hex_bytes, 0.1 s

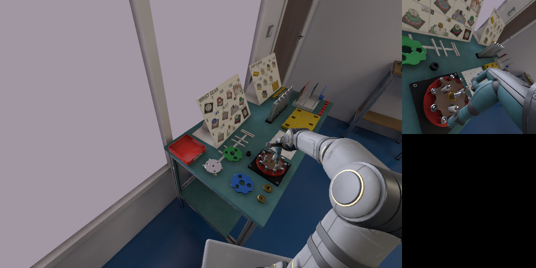R 342 560 472, 1 100 -5, 29 4 96, 76, tips 13 -12 103, 18 35 54, 4 118 95. Base. Camera 1481, 0 68 73, 100 0 0

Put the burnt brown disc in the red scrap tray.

8037FC813800800800103800800800800800800800800800800800800
